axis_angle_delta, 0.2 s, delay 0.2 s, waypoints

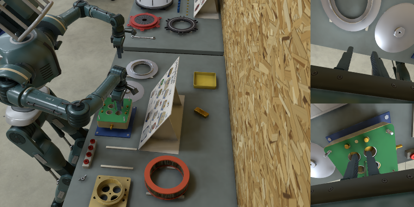R 438 -23 935, -5 1 -100, -12 -99 0, 20. L 373 361 982, 0 0 -100, 0 -100 0, 43. Base. Camera 743 -1135 2019, -8 72 -68, 99 10 -1

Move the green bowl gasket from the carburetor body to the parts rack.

right position: -0.2 0.4 -1.0; rotation: 0.00 0.01 1.00 6.5
left position: 0.1 0.1 0.1; rotation: -0.97 -0.09 0.24 0.8
base: -0.1 0.0 0.0
